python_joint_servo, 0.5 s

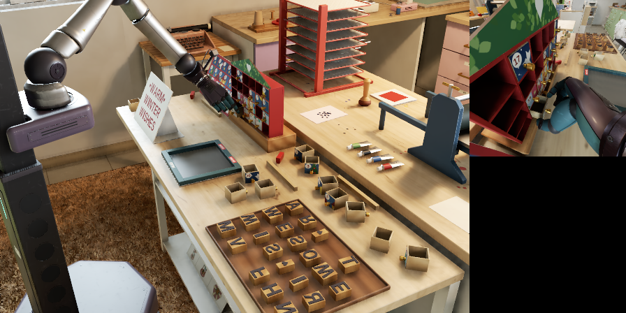R joints -14 61 -18 86 118 -37 -2, 659 -133 87, 57 -17 -81, -28 -96 0, 34, tips 15 13 124, 14 81 126, 6 44 73, -10 40 64, -21 39 59. Torso joints 747. Base. Camera -401 -1379 788, 57 67 -49, 75 -66 -3
arm.servo_j([-0.245, 1.061, -0.314, 1.501, 2.054, -0.648, -0.032])
arm.gripper.move(0.034)
arm.move_thumb(0.015, 0.013, 0.124)
arm.move_index(0.014, 0.081, 0.126)
arm.move_middle(0.006, 0.044, 0.073)
arm.move_ring(-0.010, 0.040, 0.064)
arm.move_little(-0.021, 0.039, 0.059)
torso.move(0.747)
base.move(0.000, 0.000, 0.000)

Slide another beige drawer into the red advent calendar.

arm.servo_j([-0.271, 1.053, -0.331, 1.544, 2.028, -0.630, 0.026])
arm.gripper.move(0.014)
arm.move_thumb(0.015, 0.027, 0.124)
arm.move_index(0.015, 0.065, 0.125)
arm.move_middle(0.006, 0.044, 0.075)
arm.move_ring(-0.010, 0.040, 0.066)
arm.move_little(-0.021, 0.039, 0.060)
